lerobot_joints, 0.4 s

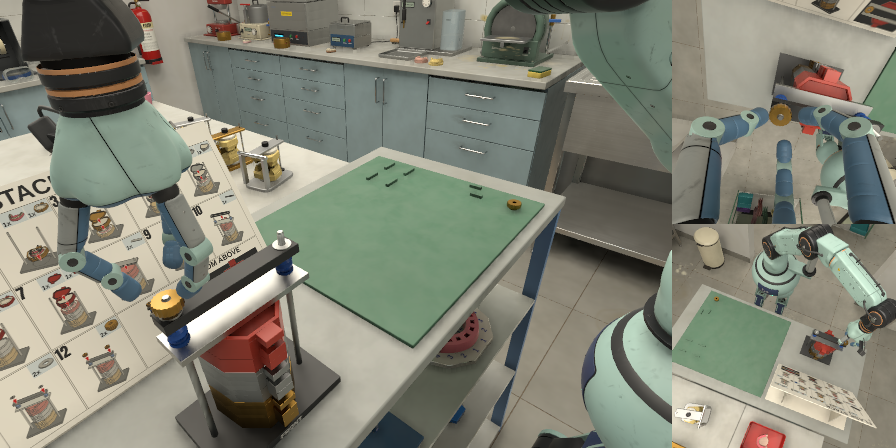R joints -55 36 52 -6 87 161, 362 487 252, 0 0 -100, -29 -96 0, 38, tips 0 -27 146, 23 13 146, -24 14 147. Torso joints 280. Base. Camera 49 588 476, 59 -61 -53, -74 -67 -5
{"j1.pos": -54.6, "j2.pos": 36.3, "j3.pos": 52.2, "j4.pos": -6.2, "j5.pos": 86.9, "j6.pos": 161.3, "grip.pos": 27, "thumb_x.pos": 0.0, "thumb_y.pos": -26.9, "thumb_z.pos": 146.3, "index_x.pos": 23.2, "index_y.pos": 12.5, "index_z.pos": 146.4, "middle_x.pos": -23.5, "middle_y.pos": 13.8, "middle_z.pos": 146.6, "t1.pos": 280.0, "forward.pos": 0.0, "left.pos": 0.0, "turn_left.pos": 0.0}

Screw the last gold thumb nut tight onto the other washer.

{"j1.pos": -50.4, "j2.pos": 22.7, "j3.pos": 70.4, "j4.pos": -5.9, "j5.pos": 81.9, "j6.pos": 159.3, "grip.pos": 27, "thumb_x.pos": 0.0, "thumb_y.pos": -27.1, "thumb_z.pos": 146.1, "index_x.pos": 23.8, "index_y.pos": 12.8, "index_z.pos": 146.2, "middle_x.pos": -23.8, "middle_y.pos": 14.0, "middle_z.pos": 146.4, "t1.pos": 280.0, "forward.pos": -0.2, "left.pos": 0.0, "turn_left.pos": 0.0}
